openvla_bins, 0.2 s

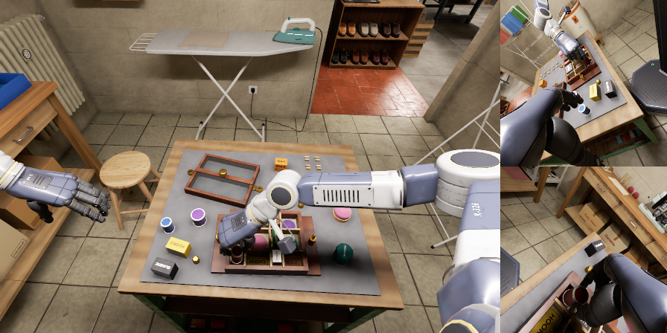R -34 216 622, 0 67 74, -97 18 -16, 15, tips 15 26 124, 15 66 125, 7 45 63, -10 42 56, -22 42 50. L -397 116 550, 0 67 74, -100 4 -4, 96, tips 15 12 123, 21 -106 124, 4 -106 125, -13 -107 122, -28 -104 102. Base. Camera 697, 0 -67 -74

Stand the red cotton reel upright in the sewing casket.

128 131 131 128 128 128 1 128 128 128 128 128 128 128 128 128 128 128 128 128 128 128 128 128 128 128 128 128 255 128 128 128 128 128 128 128 128 128 128 128 128 128 128 128 128 128 128
